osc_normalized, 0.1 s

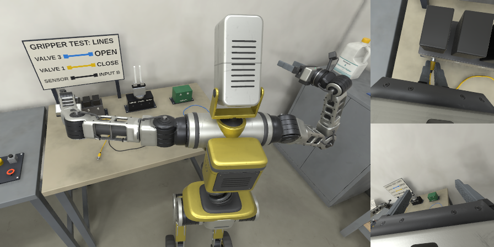R 299 -298 451, 88 47 -7, 45 -86 -23, 110. L 422 703 53, 38 27 -88, 27 -95 -18, 11. Base. Camera -490 242 860, 72 -12 -68, -10 -99 7

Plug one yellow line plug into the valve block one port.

[0.000, 0.000, 0.000, 0.000, 0.000, 0.000, -1.00, 0.000, 0.000, 0.000, 0.000, 0.000, 0.000, 0.45, 0.000, 0.000, 0.000]
